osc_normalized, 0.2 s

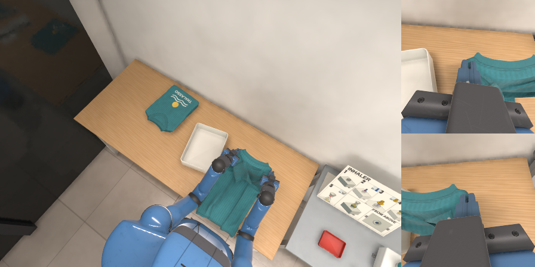R 649 -118 1049, 80 12 -59, 15 -99 0, 4. L 656 112 1050, 79 -14 -59, -17 -98 1, 3. Base. Camera 124 11 2388, 34 24 -91, 56 -83 0

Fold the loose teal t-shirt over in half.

[0.077, -0.001, 0.003, 0.000, 0.000, 0.000, 1.00, 0.074, -0.002, 0.001, 0.000, 0.000, 0.000, 1.00, -0.077, 0.006, 0.000]
